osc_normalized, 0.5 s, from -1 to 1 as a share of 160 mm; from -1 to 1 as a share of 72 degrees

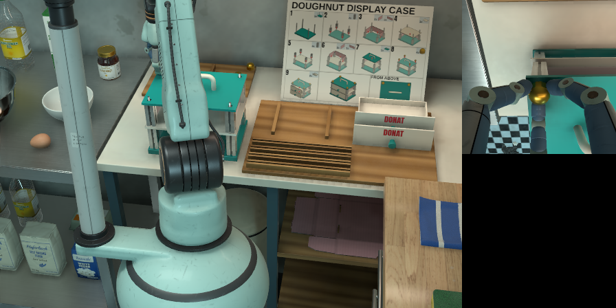R 479 198 182, 1 0 -100, -52 -85 -1, 20, tips 0 -18 146, 15 9 146, -16 8 146. Base. Camera -1022 -283 1088, 77 15 -61, 17 -99 -3

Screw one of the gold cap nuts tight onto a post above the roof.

[0.000, 0.000, 0.000, 0.000, 0.000, 0.000, 0.62, 0.000, -0.069, 0.018, 0.078, 0.033, 0.028, -0.067, 0.044, 0.025, 0.000, 0.000, 0.000]
